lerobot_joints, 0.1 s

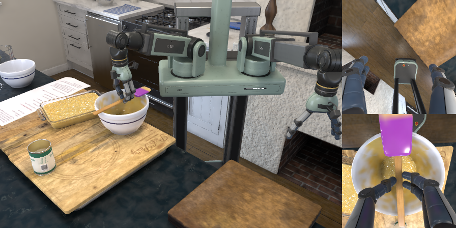R joints 44 108 10 0 -111 -89, 333 -446 186, -4 3 -100, 70 71 -1, 11, tips 0 -14 145, 12 14 147, -12 14 147. L joints 0 106 238 0 -106 90, 683 170 231, 0 0 -100, 0 -100 0, 126, tips 0 75 145, 12 -74 147, -12 -74 147. Torso joints 714. Camera 1475 -315 805, -85 4 -52, 5 100 0
{"right_j1.pos": 44.0, "right_j2.pos": 108.3, "right_j3.pos": 9.5, "right_j4.pos": -0.3, "right_j5.pos": -111.3, "right_j6.pos": -89.4, "right_grip.pos": 9, "right_thumb_x.pos": 0.0, "right_thumb_y.pos": -13.7, "right_thumb_z.pos": 145.5, "right_index_x.pos": 11.5, "right_index_y.pos": 14.0, "right_index_z.pos": 146.6, "right_middle_x.pos": -11.5, "right_middle_y.pos": 14.3, "right_middle_z.pos": 146.7, "left_j1.pos": 0.0, "left_j2.pos": 105.9, "left_j3.pos": 237.9, "left_j4.pos": 0.0, "left_j5.pos": -105.9, "left_j6.pos": 90.0, "left_grip.pos": 100, "left_thumb_x.pos": 0.0, "left_thumb_y.pos": 75.2, "left_thumb_z.pos": 145.4, "left_index_x.pos": 11.5, "left_index_y.pos": -74.1, "left_index_z.pos": 146.5, "left_middle_x.pos": -11.5, "left_middle_y.pos": -74.1, "left_middle_z.pos": 146.5, "t1.pos": 714.0}

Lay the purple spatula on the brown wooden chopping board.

{"right_j1.pos": 44.1, "right_j2.pos": 108.3, "right_j3.pos": 9.8, "right_j4.pos": -0.3, "right_j5.pos": -111.3, "right_j6.pos": -89.4, "right_grip.pos": 0, "right_thumb_x.pos": 0.0, "right_thumb_y.pos": -0.1, "right_thumb_z.pos": 139.6, "right_index_x.pos": 11.5, "right_index_y.pos": 4.1, "right_index_z.pos": 142.9, "right_middle_x.pos": -11.5, "right_middle_y.pos": 4.6, "right_middle_z.pos": 142.8, "left_j1.pos": 0.0, "left_j2.pos": 105.9, "left_j3.pos": 237.9, "left_j4.pos": 0.0, "left_j5.pos": -105.9, "left_j6.pos": 90.0, "left_grip.pos": 100, "left_thumb_x.pos": 0.0, "left_thumb_y.pos": 75.2, "left_thumb_z.pos": 145.4, "left_index_x.pos": 11.5, "left_index_y.pos": -74.1, "left_index_z.pos": 146.5, "left_middle_x.pos": -11.5, "left_middle_y.pos": -74.1, "left_middle_z.pos": 146.5, "t1.pos": 714.0}
